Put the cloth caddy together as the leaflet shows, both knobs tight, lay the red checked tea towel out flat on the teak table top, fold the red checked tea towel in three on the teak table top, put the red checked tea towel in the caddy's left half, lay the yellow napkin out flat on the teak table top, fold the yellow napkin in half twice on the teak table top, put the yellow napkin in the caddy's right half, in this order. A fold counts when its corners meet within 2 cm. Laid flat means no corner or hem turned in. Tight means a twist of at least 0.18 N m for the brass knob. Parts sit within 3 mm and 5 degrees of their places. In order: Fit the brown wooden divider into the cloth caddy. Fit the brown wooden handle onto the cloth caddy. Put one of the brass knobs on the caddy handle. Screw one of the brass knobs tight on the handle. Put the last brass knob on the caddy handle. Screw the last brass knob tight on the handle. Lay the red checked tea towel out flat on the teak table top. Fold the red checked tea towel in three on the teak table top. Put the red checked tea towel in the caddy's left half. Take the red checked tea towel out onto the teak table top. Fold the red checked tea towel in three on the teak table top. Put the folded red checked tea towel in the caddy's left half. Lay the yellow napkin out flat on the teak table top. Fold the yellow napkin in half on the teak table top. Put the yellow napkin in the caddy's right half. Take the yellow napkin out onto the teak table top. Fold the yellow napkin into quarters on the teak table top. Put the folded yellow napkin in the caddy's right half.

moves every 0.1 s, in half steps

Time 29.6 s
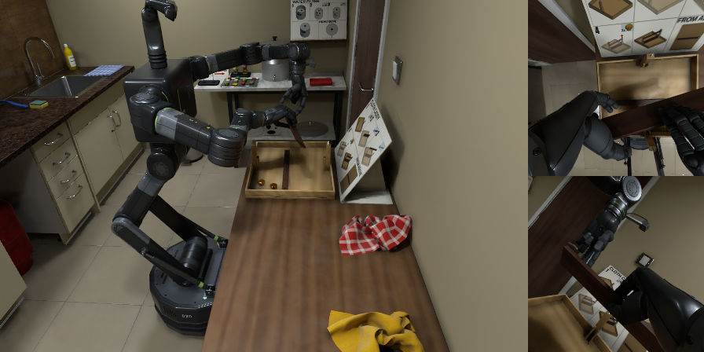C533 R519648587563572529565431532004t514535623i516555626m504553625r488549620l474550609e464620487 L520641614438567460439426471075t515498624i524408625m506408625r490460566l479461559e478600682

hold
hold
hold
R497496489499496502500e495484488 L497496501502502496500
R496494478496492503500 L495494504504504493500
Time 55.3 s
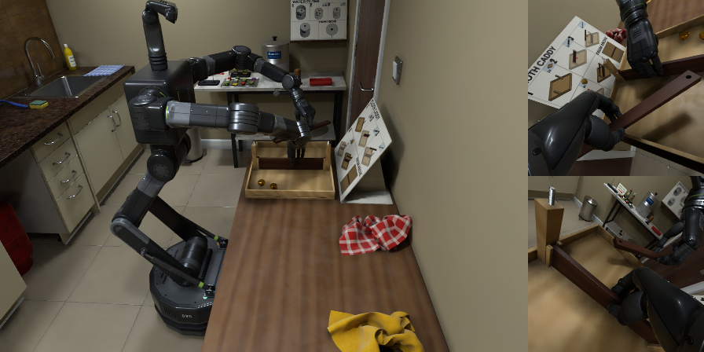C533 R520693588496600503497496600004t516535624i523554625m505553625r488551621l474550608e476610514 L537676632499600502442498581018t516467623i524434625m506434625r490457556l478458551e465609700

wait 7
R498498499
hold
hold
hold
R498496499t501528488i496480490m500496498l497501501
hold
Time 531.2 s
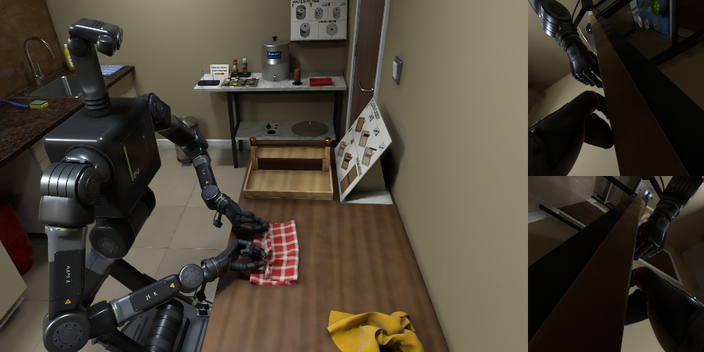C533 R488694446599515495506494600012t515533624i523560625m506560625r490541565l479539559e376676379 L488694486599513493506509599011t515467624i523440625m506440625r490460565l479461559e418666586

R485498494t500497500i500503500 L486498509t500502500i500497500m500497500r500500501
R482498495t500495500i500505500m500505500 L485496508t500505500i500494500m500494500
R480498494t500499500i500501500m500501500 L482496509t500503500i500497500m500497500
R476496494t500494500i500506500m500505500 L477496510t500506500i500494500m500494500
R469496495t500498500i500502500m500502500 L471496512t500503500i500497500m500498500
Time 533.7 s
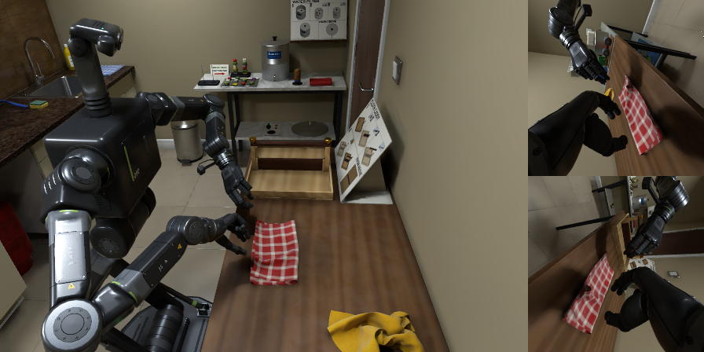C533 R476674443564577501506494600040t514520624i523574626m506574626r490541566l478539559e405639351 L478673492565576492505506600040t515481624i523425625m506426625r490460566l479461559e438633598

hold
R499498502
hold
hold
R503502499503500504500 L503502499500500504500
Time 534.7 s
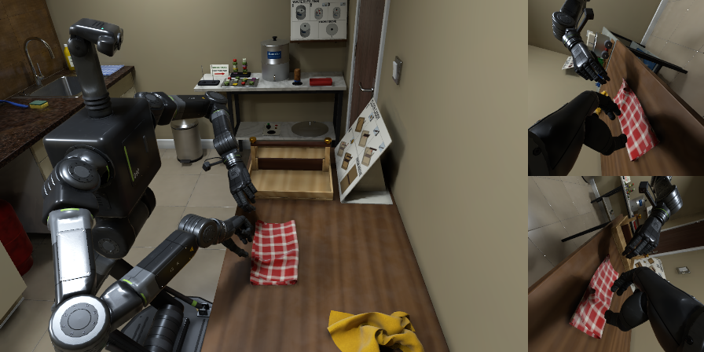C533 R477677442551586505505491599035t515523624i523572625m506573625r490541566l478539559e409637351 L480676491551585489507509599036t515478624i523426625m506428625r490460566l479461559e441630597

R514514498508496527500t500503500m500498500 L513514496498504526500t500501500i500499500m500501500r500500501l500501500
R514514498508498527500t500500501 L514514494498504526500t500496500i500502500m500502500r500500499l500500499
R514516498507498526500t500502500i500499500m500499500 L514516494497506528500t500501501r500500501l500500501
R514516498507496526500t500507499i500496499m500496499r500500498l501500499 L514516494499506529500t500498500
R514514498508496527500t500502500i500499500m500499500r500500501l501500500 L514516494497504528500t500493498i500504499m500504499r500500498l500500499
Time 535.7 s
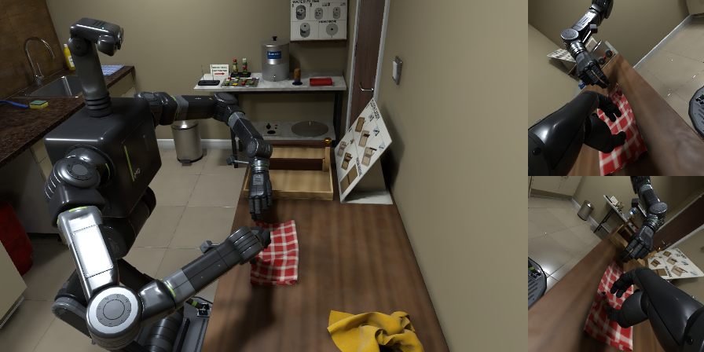C533 R483686442508598519507481598025t515528624i523568625m506568625r490540565l479539559e421640359 L486686488507598483508517598027t515474624i523431625m506432625r490460566l479461559e451628589

R509510500505498516500t500506499i500497500m500496499r500500499l500500499 L506510497498504517500t500501500i500500501m500501500r500500501l501500500
R506506501503498511500t500499500i500499500m500499500r500500501l501500500 L504508497500502513500t500497500i500501500m500502500r499500500
Ri500499500l500500501 L504502497t500502501i500501500m500499501r500500501l500500501
R498500499r500500501l500500501 Lt500499500i500502500m500501500
R498498499500500500500 L497498501t500502500m500499500
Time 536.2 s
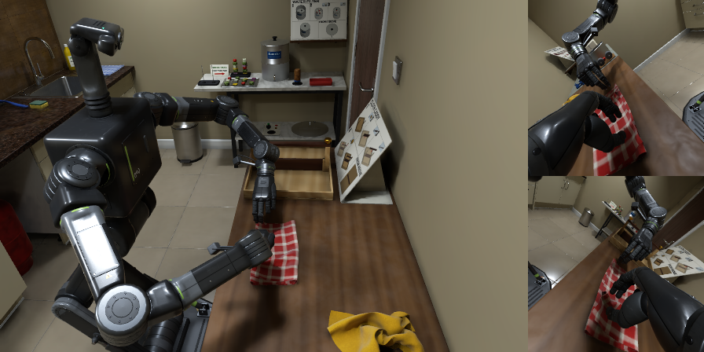C533 R484688443501598521507479598024t515528624i523567625m506567625r490540566l479539560e424642361 L487687488499598482508518598024t515472624i523433625m506434625r490460566l479461560e453631586

Lt500501500
hold
hold
R497498501
L497498501
R496498500
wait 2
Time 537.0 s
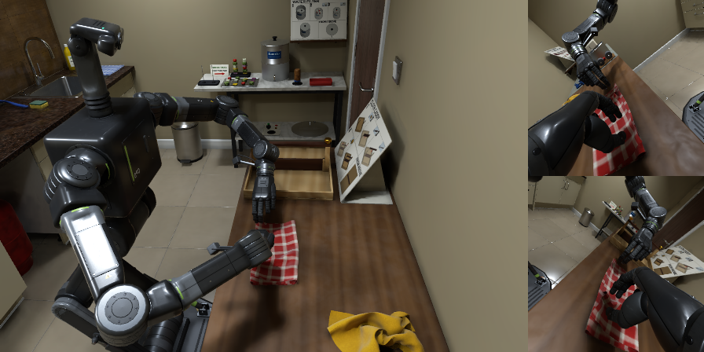C533 R484688442501598521507479598025t515527624i523567625m506567625r490540566l479539560e423642361 L487687488499598482508518598025t515473624i523433626m506433625r490460566l479461560e453630586

hold
R497500501 L497500501
R499504502 L497506501498500499500
R498508504502500501500 L497510501496500500500
R498510504504500500500 L497510501
R497510501 L498510499497500501500
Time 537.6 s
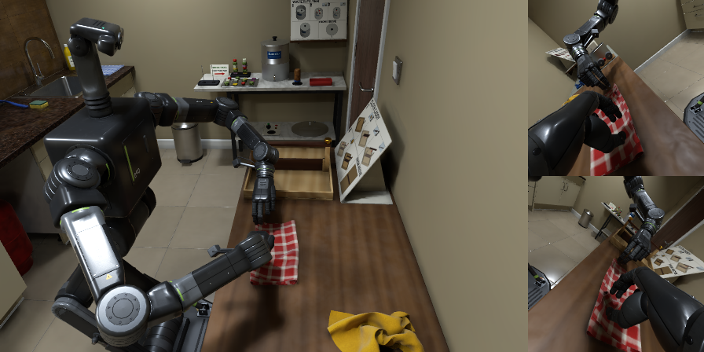C533 R484690443500597523507477597025t515527624i523567625m506567625r490540566l479539560e423643361 L486689488499598480508520598025t515473624i523433626m506433625r490460566l479461560e452632586

R497510501503500499500 L498510499497500501500
R497512501503500499500 L498512499496500500500
R496512503504500500500 L497510501
R496510503 L497510501496500500500
R496510503503500499500 L497510501
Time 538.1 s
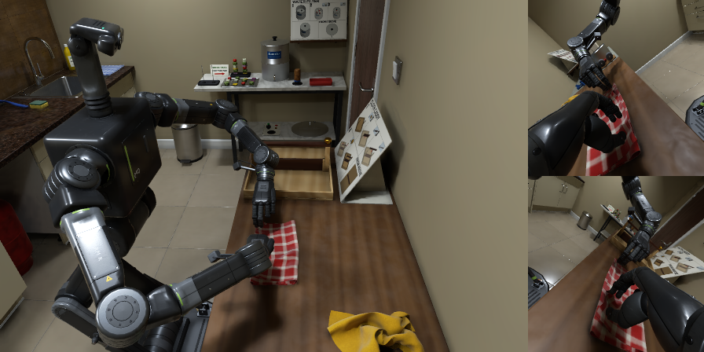C533 R484693444501597525507475596025t515527624i523567625m506567625r490540566l479539560e422645362 L486692488498597477508523597025t515473624i523433626m506433625r490460566l479461560e451635586

R497510501503500499500 L497510501496500500500
R499510502504500500500 L498510499
R499510502 L498512499496500500500
R496512503503500499500 L498510499
R497512501503500499500 L497510501496500500500
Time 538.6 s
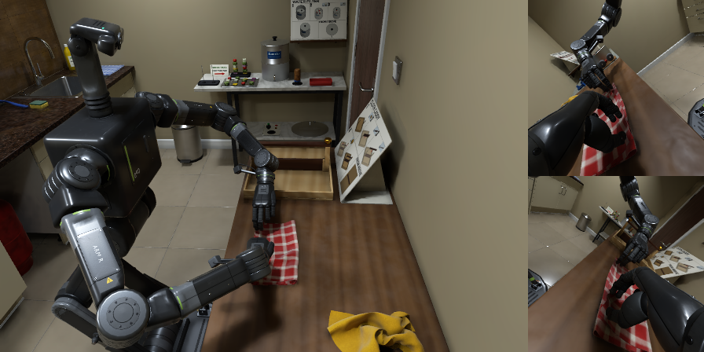C533 R483696444501596528507472596025t515527624i523567625m506567625r490540566l479539560e421647363 L486695487498597474508526596025t515473624i523433626m506433625r490460566l479461560e450637586

R497512501504500500500 L497510501
R499508502 L498510499497500501500
R499508502503500499500 L498508499497500501500
hold
hold
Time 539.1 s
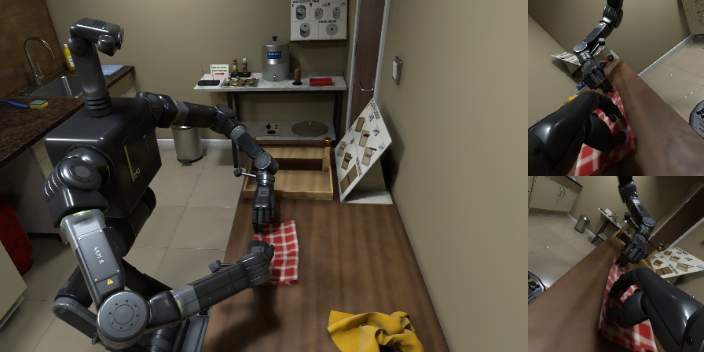C533 R484698444501595530507470595025t515527624i523567625m506567625r490540566l479539560e421649364 L486698487498596472508528596025t515473624i523433626m506433625r490460566l479461560e449640585

hold
L500498500
hold
L500498500
R500500500 L502500501
R500502500503500499500 L502502501
R499502502 L500502500
R497502501 L498502499
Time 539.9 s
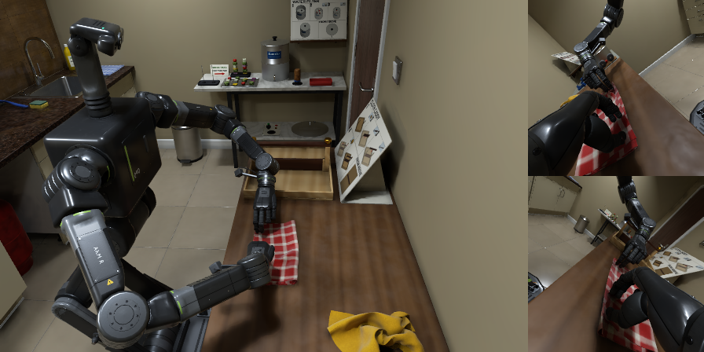C533 R484699444501595531507469595025t515527624i523567625m506567625r490540566l479539560e420650364 L487698487498596472508528596025t515473624i523433626m506433625r490460566l479461560e449640585

R497502501
R497502501 L498502499
R499502502 Lt500500501
R498502499t500499500
R497502496 L499502502t500501501
R497502492 L498502504
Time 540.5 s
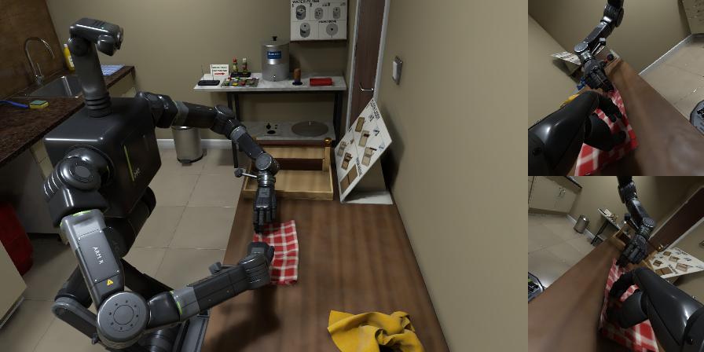C533 R484699444501595531507469595024t515528624i523567625m506567625r490540566l479539560e420650364 L487698487498596472508528596024t515472625i523433626m506433625r490460566l479461560e449640585

R497502492 L499502506
R498502490t500497501 L499502506
R497502492 L499502506t499504500
R497504492t499496501 L499502506
R498504490t499495501 L498502508t499506500
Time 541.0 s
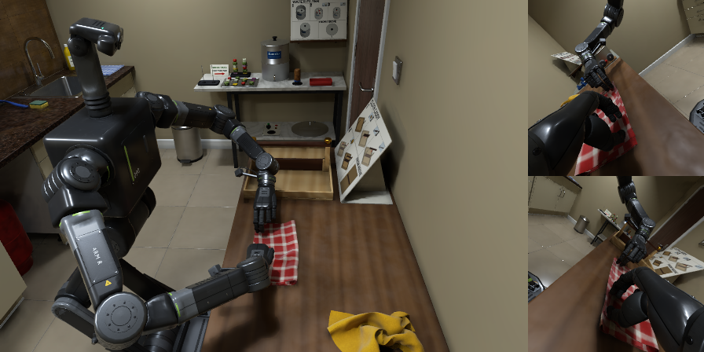C533 R484700443501595532507468595022t515530624i523567625m506567625r490540566l479539560e419650363 L487699488498596472508528596022t515470624i523433626m506433625r490460566l479461560e449640586

R498504490t499493501 L498502508
R497504489 L499504506t500506501
R497504489t500491502 L499504506t500507501
R498504487t500490502 L499504506t500507502
R499506488t500489502 L498504508t500508502
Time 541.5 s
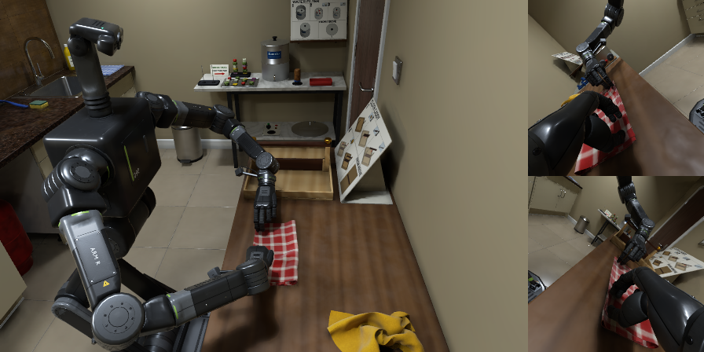C533 R483700441501595532507468595021t515531623i523567625m506567625r490540566l479539560e418650363 L487699490498596472508528596023t515471623i523433626m506433625r490460566l479461560e448640586

R499506488t500488502 L498504508
R498506490t500487502 Lt500509502
Rt500486502 Lt500510502
Rt500485502
Lt500511502
R498506495t500484503
Rt500484503 Lt501512501
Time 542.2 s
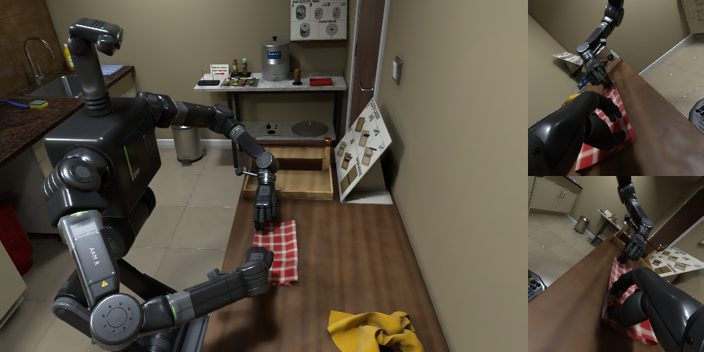C533 R483699440501595532507468595022t515530624i523567625m506567625r490540566l479539560e418649362 L487699490498596472508528596023t515471624i523433626m506433625r490460566l479461560e448640587

Rt500483502
Lt501513501
R499510493t500482502
R499510488
R498510486t500482502
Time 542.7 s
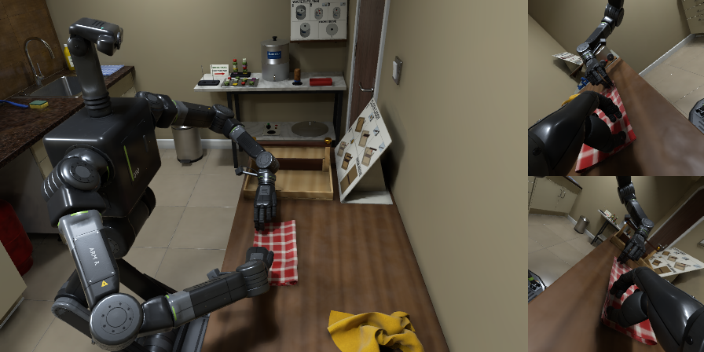C533 R483699439501595532507468595023t515529624i523567625m506567625r490540566l479539560e418649362 L487698491498596472508528596025t515473624i523433626m506433625r490460566l479461560e448640587

R498510486
R498510486t499481502
R497510485t499480501
R497510485 Lt501512502
R497510485t499480501
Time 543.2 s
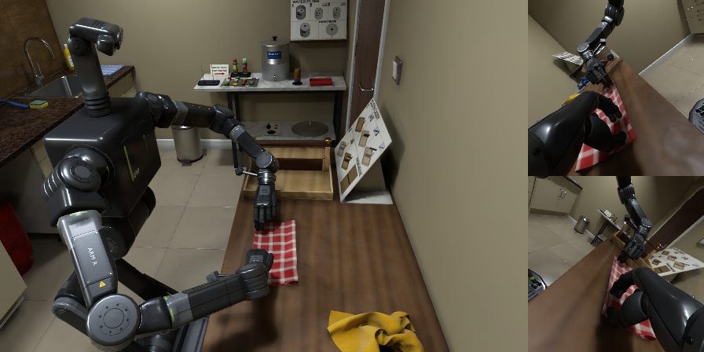C533 R483699437501595532507468595023t515529624i523567625m506567625r490540566l479539560e417649362 L487698491498596472508528596025t515473624i523433626m506433625r490460566l479461560e448640587

Rt499480502
Rt500479502
hold
hold
R498504495497500501500t500479502 L498502504
R498498495 L496492503
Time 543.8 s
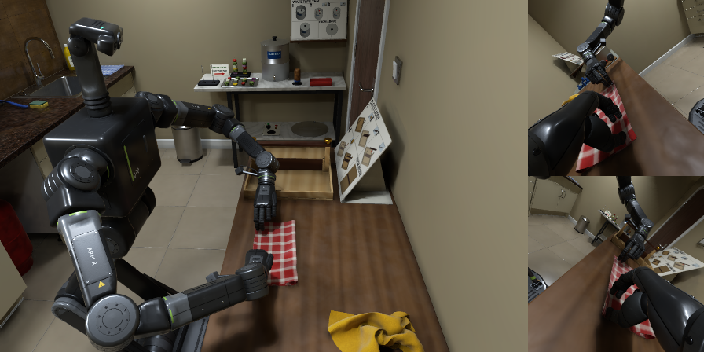C533 R483699437501595531507469595027t515525625i523567625m506567625r490540566l479539560e417649361 L487698491498596472508528596026t515474625i523433626m506433625r490460566l479461560e448640587

R498486495497502501500t500479501 L497482501
R497476496496502500500t500481500i500502500m500502500 L497470501t501511501i500498500m500498500
R498466499493502501500t500489500 L498462499504500500500t500501500
R499458502488500501500t500504500i500503500m500503500 L499456502512500499500t499494499i500497500m500497500
R502456501486500502500t500514499 L500456504514500498500t499492499
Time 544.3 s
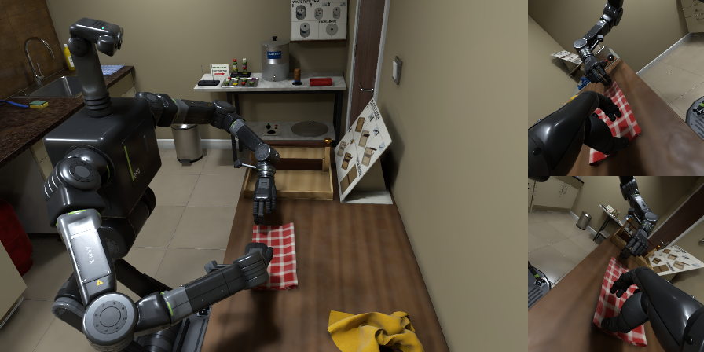C533 R483692436501597525508475597045t515509626i524569626m506569625r490540566l479539560e418645359 L487690491498597477508523597036t515481625i523431626m506430625r490460566l479461560e449636588

R504454502484500501500t500494499i500502500m500503500 L501456507514500498500t499495499i500497500m500497500
R504454500484500501500t501503499i500499499m500499499r500500499l500500499 L504456509514500498500t500499499
R504452500484500501500t500506499i500504500m500503500r500499500l500500499 L505456512516500499500i500498500m500498500
R504458497486500502500m500503500l501500500 L504462513514500498500t500502500i500498500m500498500
R504464497487500502500t500506500m500504501l500500501 L503468515513502498500t500502500i500498500m500498500
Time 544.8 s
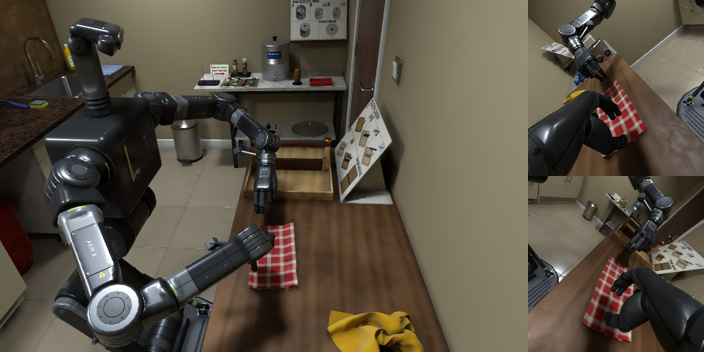C533 R484682435500599512508488599039t515519624i524573625m506573625r490540566l479539559e423639359 L488681494500599489508511599037t515479624i523427626m506427625r490460566l479461560e452628589

R502472496490500502500 L503474515510502498500t500502500i500498500m500498500
R501480498493500501500m500501500r500501500 L503478511507500499500e506478501
R500488500496500500500 L502488505504500500500
L499494502
hold
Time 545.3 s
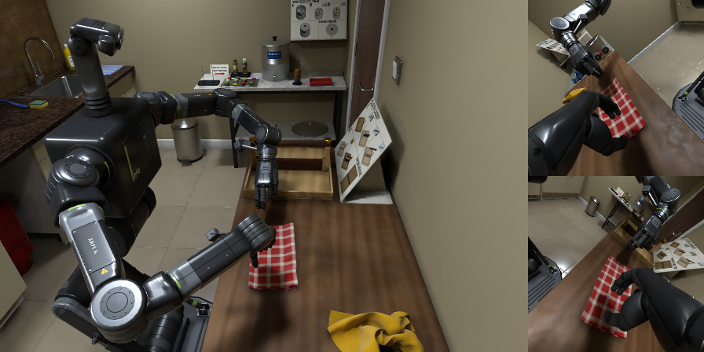C533 R485678434499600507508493599040t515519625i524574625m506574625r490540566l479539560e425636359 L489678496500600494509506599040t515481624i523426626m506426625r490460566l479461560e453624589

hold
hold
hold
L496498498
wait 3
R498496499500504500500i500501500 L498496499500494500500
R500496500500510500500t500499500m500501500 L499494497500488500500t500501500i500499500m500499500
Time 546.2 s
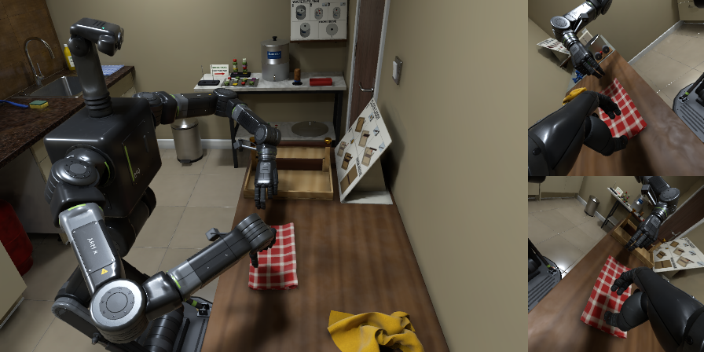C533 R485678434499600507510493599040t515519625i524574625m506574625r490540566l479539560e425636359 L489677496500600494507506600040t515481624i523426626m506425625r490460566l479461560e453624589

R502494501500518500500i500501500 L500492496502480501500
R504494502499524502500t500498500i500502500m500502500e494490490 L501492494502474501500t500502500i500498500m500498500
R505492503499528502500 L502492492502468501500m500499500
R506492501497530501500t500498500i500502500m500502500 L502492492502466501500t500502500i500498500m500498500
R504492500498532499500 L504492493502464501500m500499500
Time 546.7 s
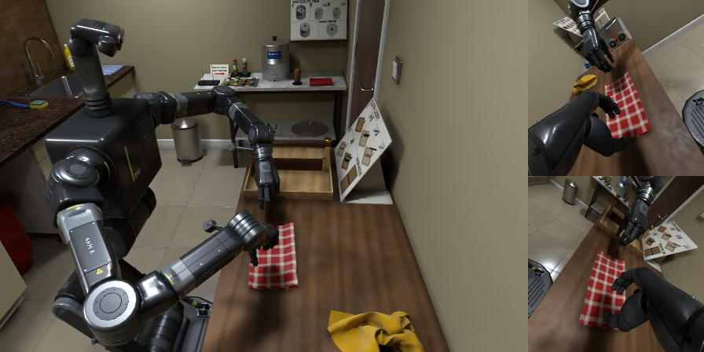C533 R487677435500600506532494595045t515517625i524577626m507577625r490540566l479539560e423634357 L490676494500600495482504598045t515483624i524423626m506423625r490460566l479461560e452622591

R504492500498532499500t500498500i500502500m500502500 L504492493502464501500t500502500m500498500
R504492500500532500500i500501500 L503492490502464501500i500499500m500499500
R506490501499532502500t500498500i500502500m500502500 L503492490503464499500t500502500i500498500m500498500
R507490499499532502500i500501500m500501500 L503492490502464501500m500499500e507494495
R506490501497532501500t500498500i500502500m500501500 L505492491502464501500t501502500i500498500m500498500
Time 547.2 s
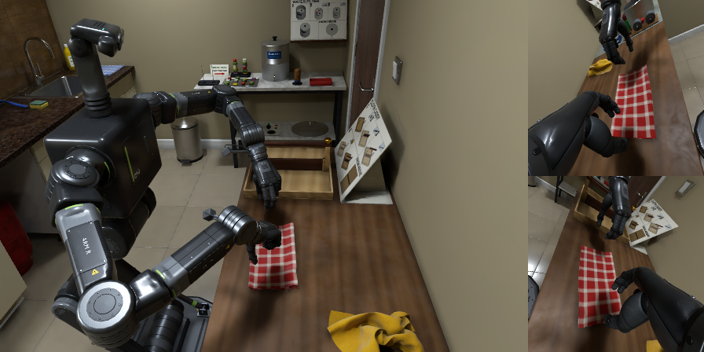C533 R489675434500600505557495582049t515515625i524579625m507579625r490540566l479539560e421633355 L492675493500600497453502588049t514485624i524421626m507421625r490460566l479461560e452621590

R506490501498532499500m500501500 L505492491502462501500m500499500
R506490501498532499500t500498500i500502500m500502500 L504492493502462501500t500502500i500498500m500498500
R505492503499532502500 L502492492502464501500t500501500i500499500m500499500
R505492503499532502500t500498500i500502500m500502500 L503492490502464501500t500502500i500498500m500498500
R505492503499534502500i500501500 L504492488502464501500i500499500m500499500
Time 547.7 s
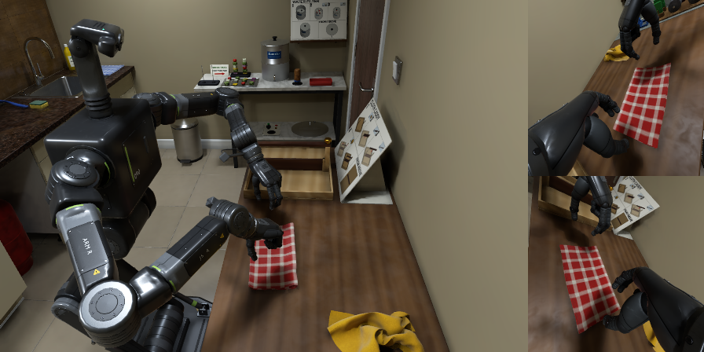C533 R491674434501600504577497564054t515513625i524581625m507581625r490540566l479539560e422634356 L493673491500600499427501569053t515487624i524419626m507419625r490460566l479461560e455622587

R506492501497534501500t500498500i500502500m500502500 L506492489502464501500t500502500i500498500m500498500
R505492503497532501500i500501500m500501500 L505492491502464501500
R505490503497532501500t500498500i500502500m500502500e515500510 L502492492502464501500t500502500i500498500
R506492501498532499500m500501500 L502492492503464499500m500499500
R506492501500532500500m500501500 L505492491503464499500m500499500
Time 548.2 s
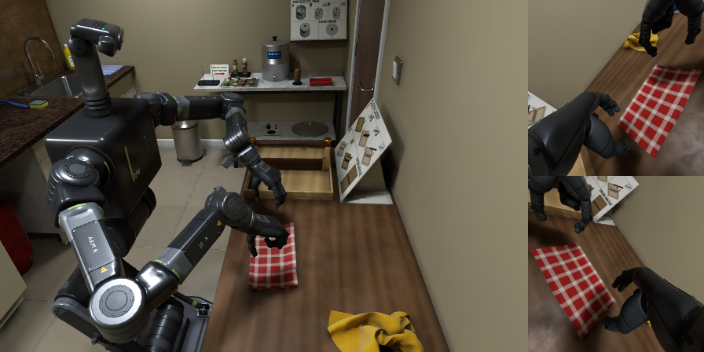C533 R493672434501600502592498539058t514510625i524583625m507583625r490540566l479539560e425635358 L495671489499600500410499543058t515490624i524417626m507417625r490460566l479461560e460625580

R506496501499530502500i500501500 L505492491502466501500t500501500i500499500
R505492503499526502500t501499500m500501500 L505492491502470501500t500501500m500499500
R504492502497520501500 L501494494502476501500e517498471
R501494503497514501500 L500496496502484501500
R499496502498508499500 L499496497502492501500
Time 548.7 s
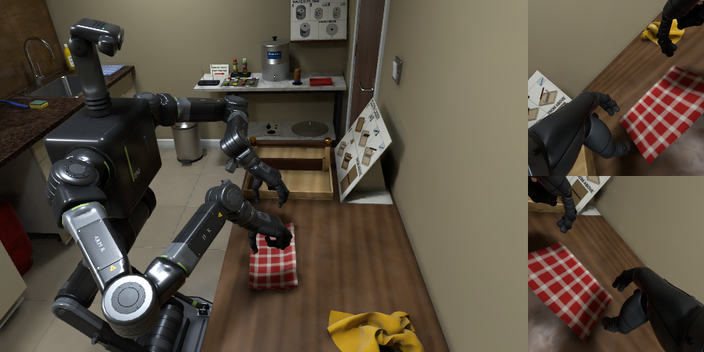C533 R494671434500600501598500522059t515510625i524584625m507584625r490540566l479539560e429636362 L496670487498600501403498523059t515490624i524416626m507416625r490460566l479461560e464626573

hold
L497498501
hold
hold
R499504502e501512503 L499504502e498518499
R499518502e498540508 L499516502e493556496
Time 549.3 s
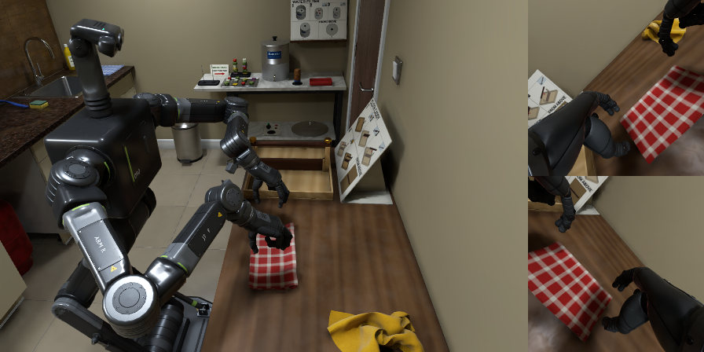C533 R494672434501600501598499521059t515510625i524584625m507584625r490540566l479539560e429637362 L496671488498600501403498523059t515490624i524416626m507416625r490460566l479461560e464627572

R499536502501500503500e498570512 L497534501e489596492
R499548502e497586514 L497548501e486614488
R497558501e495590513 L497558501e484620487
R497554501e496584512 L499556502e487608486
R497548501e499578511 L498550499e490598486
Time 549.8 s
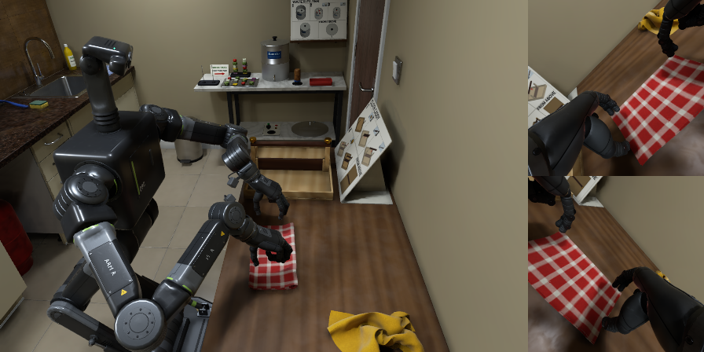C533 R494685435499600502598500521059t515510625i524584625m507584625r490540566l479539560e428657365 L496684487498600501403497523059t515490624i524416626m507416625r490460566l479461560e461653570

R500542500e501574512 L498542499e492592485
R500536500e505570512 L497536501e492590480
R497520501e510564512 L497522501e497584476
R497504501499500497500 L499506502e495558479
hold
